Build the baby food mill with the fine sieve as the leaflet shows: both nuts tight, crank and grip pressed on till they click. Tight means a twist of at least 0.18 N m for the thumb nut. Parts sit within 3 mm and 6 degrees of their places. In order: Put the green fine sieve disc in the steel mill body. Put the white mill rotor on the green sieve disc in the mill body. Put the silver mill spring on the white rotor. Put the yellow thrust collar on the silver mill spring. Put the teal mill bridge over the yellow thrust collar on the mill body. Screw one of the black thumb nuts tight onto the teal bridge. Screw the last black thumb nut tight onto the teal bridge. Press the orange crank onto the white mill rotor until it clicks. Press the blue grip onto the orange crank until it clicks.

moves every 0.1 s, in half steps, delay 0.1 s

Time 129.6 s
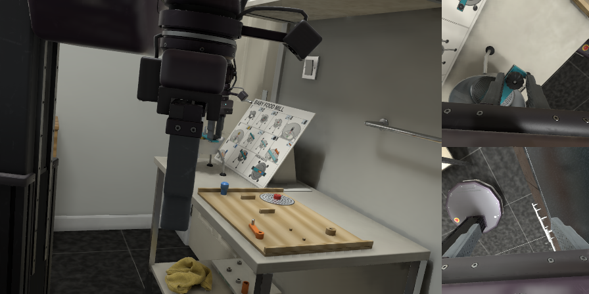C510 R495527343500600500503500400110e441409325 L503552593500600500441500419034e460424570

L498498500500398500500
L500500498500400500500
L498498498500400500500
L498498498500398500500
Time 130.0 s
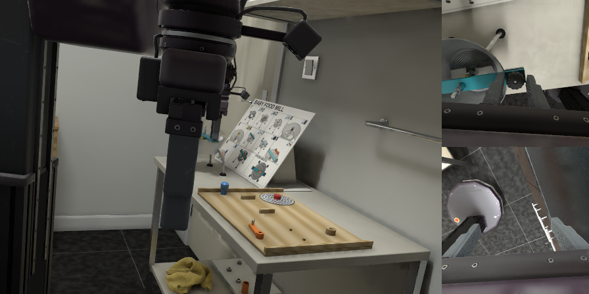C510 R495527344500600500503500400110e441409325 L503552593500600500525500403034e456427571

L498498498502398500500
L498498498500400500500
L500498498500400500500
L500498498500398500500
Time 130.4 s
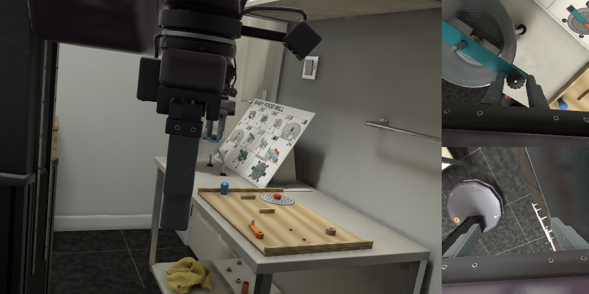C510 R495527344500600500503500400110e441409325 L502552593500600500580500440034e453430572

L498498498500400500500
L498498498500400500500
L498498498500398500500
L498498500500398500500
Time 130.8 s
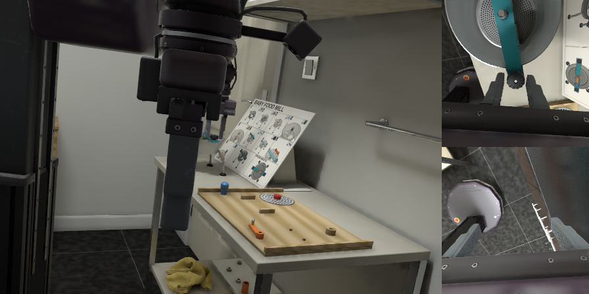C510 R495527344500600500503500400110e441409325 L503552593500600500597500523034e451432572

L498498500500400500500
L500498498500400500500
L498498498500398500500
L498498498500398500500
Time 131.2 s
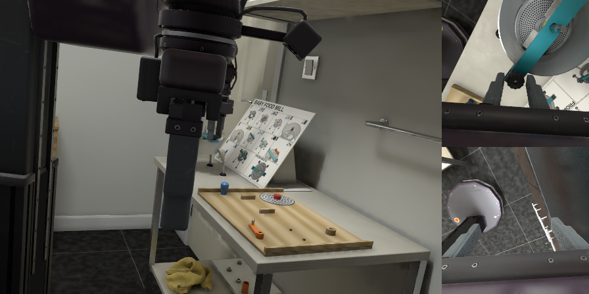C510 R495527344500600500503500400110e441409325 L503552593500600500553500585034e449434573

L498498498500400500500
L500498498500400500500
L498500498500398500500
L498500498500398500500
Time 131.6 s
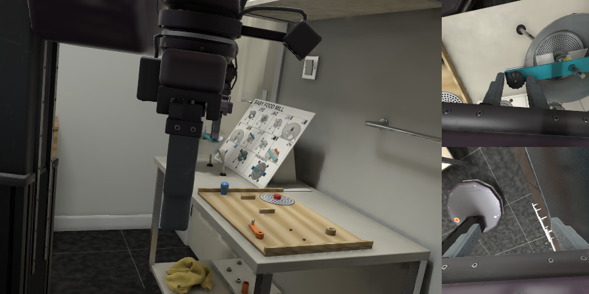C510 R495527344500600500503500400110e441409325 L503552593500600500478500598034e448435573

L498498498500400500500
L498496498500406500500
L498498498500442500500
L498498498500480500500
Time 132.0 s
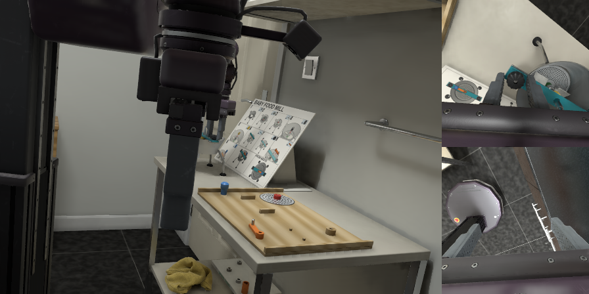C510 R495527344500600500503500400110e441409325 L503552593500600500419500559034e447437573

hold
L500498500500502500487
hold
hold
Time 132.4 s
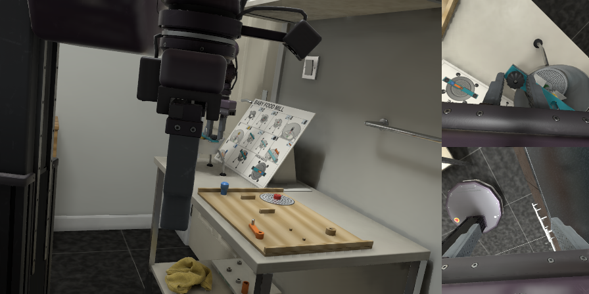C510 R495527344500600500503500400110e441409325 L503552594499600500417500557034e448437573

hold
hold
hold
L498498498500542498500
L498498498500586498500
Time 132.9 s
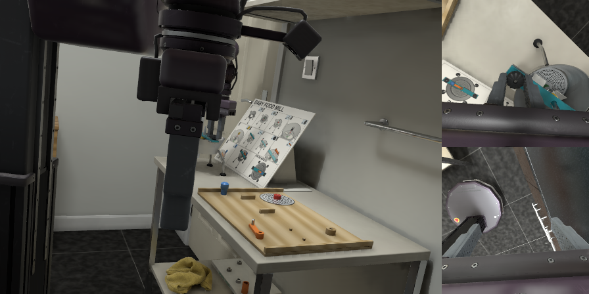C510 R495527344500600500503500400110e441409325 L503552594499600500418499557026e448437573

L498500498500600500500
L498500498500600500500
L498500498500600500500
L498500498500602500500
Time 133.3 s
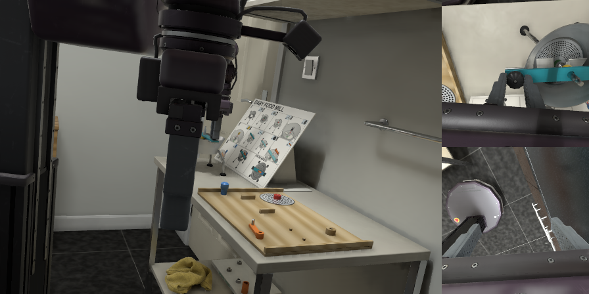C510 R495527343500600500503500400110e441409325 L503552594500600500484500599026e448435573

L498500498500602500500
L498500498500602500500
L498500498500602500500
L498500498500600500500
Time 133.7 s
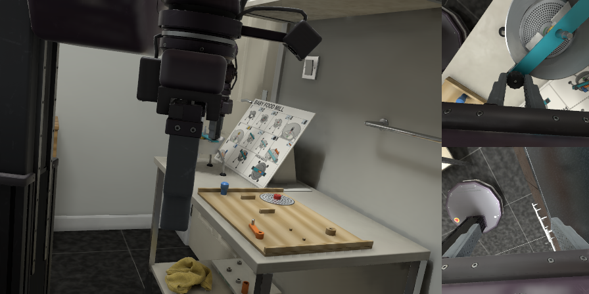C510 R495527343500600500503500400110e441409325 L503552593500600500558500581026e450434573

L498500498500600500500e502498500
L498500498500602500500
L498500498500602500500
L498500498500602500500
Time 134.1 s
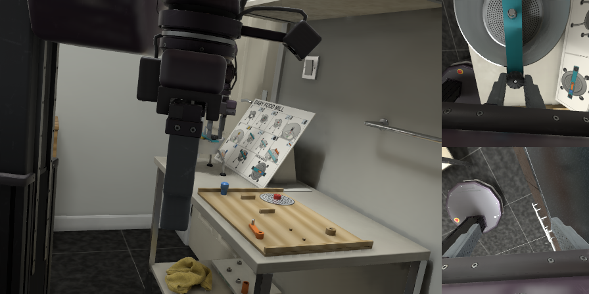C510 R495527344500600500503500400110e441409325 L503552593500600500599500517026e450433572

L498500498500602500500
L498500498500600500500
L498500498500600500500
L498500498500602500500
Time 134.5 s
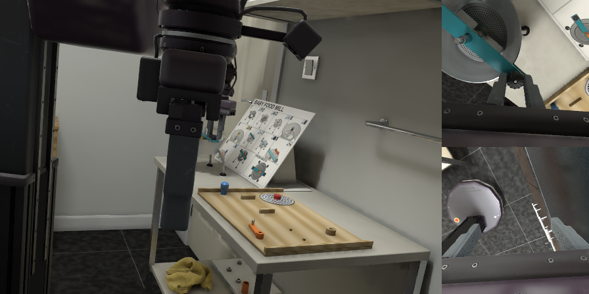C510 R495527343500600500503500400110e441409325 L503552593500600500587500451026e452430572

L498500498500602500500
L498500498500600500500
L498500498500602500500
L498500498500602500500
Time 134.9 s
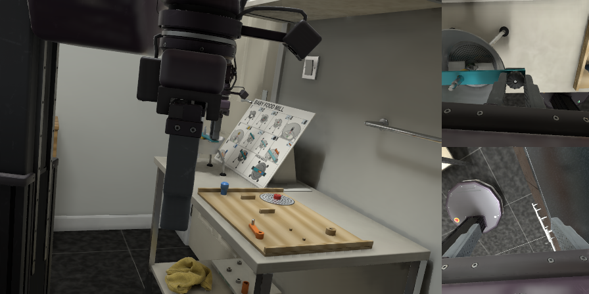C510 R495527344500600500503500400110e441409325 L503552594500600500519500402026e455428571

L498500498500600500500
L498500498500600500500
L498500498500602500500
L498500498500594500515
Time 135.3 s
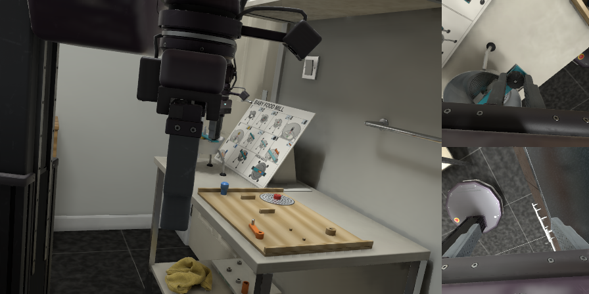C510 R495527344500600500503500400110e441409325 L503552594500600500444500417026e459424570

L498500498500558500508
L498500498500520500500
hold
hold
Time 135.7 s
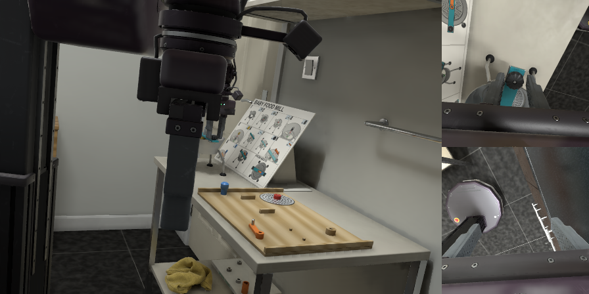C510 R495527343500600500503500400110e441409325 L503552593500600500419500442034e463422569

hold
L500498498500492500500
L498498498500454500500
L498498500502414500500
L498498500502398500500
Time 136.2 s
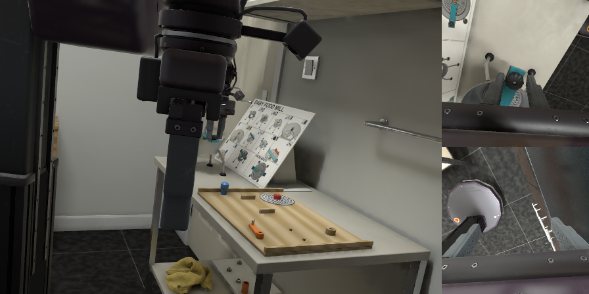C510 R495527343500600500503500400110e441409325 L503553593500600500428500430034e462423569

L498498498500396500500
L498498498500394500500
L500498498500394500500
L500498498500394500500
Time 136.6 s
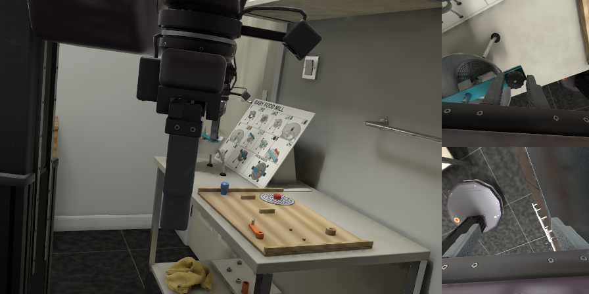C510 R495527344500600500503500400110e441409325 L503552593500600500490500401034e457427571

L498498498502394500500
L498498498502394500500
L497500497500394500500
L498500498500394500500
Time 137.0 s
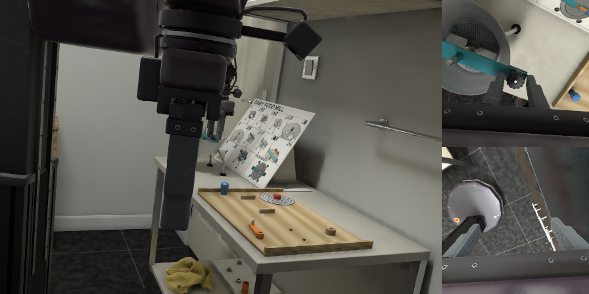C510 R495527344500600500503500400110e441409325 L503552593500600501573500432034e453430572

L498498500500394500500
L500498500500394500500
L498498498500394500500
L498498498502394500500
